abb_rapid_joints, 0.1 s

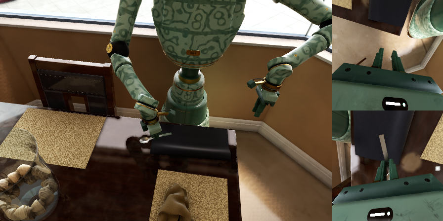R joints 36 17 -52 70 75 -97 -50, 439 -125 841, -7 14 -99, 90 44 0, 10. L joints 28 69 -63 123 68 -71 -14, 327 292 931, 20 -14 -97, -98 -2 -20, 24. Torso joints 467. Camera 1027 -29 1670, -66 -6 -75, -11 99 2
T_ROB_R: MoveAbsJ [36.1,17.4,-51.5,70.5,75.4,-97.5,-50.1], vmax, fine, tool0;
T_ROB_R: g_MoveTo 10.0;
T_ROB_L: MoveAbsJ [28.3,69.2,-62.8,122.7,68.4,-70.7,-14.3], vmax, fine, tool0;
T_ROB_L: g_MoveTo 23.7;
Set_torso [467.3];

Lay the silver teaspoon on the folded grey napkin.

T_ROB_R: MoveAbsJ [34.9,13.2,-52.9,72.3,71.4,-97.4,-36.1], vmax, fine, tool0;
T_ROB_R: g_MoveTo 8.0;
